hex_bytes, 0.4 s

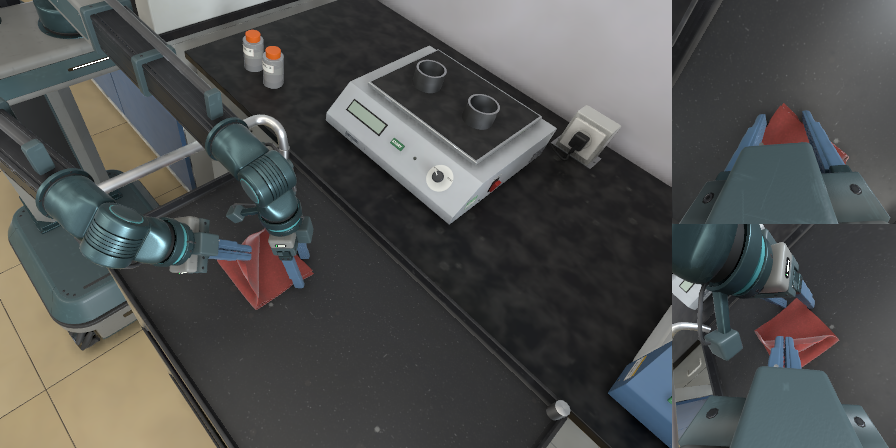R -90 654 420, 58 71 40, 5 46 -89, 2. L 12 716 434, 25 97 -3, -12 0 -99, 53. Camera 1580, 9 79 60, 99 -11 0

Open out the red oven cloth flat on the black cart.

7FF800800800800800FFF8067FD7C67FE8C2801562
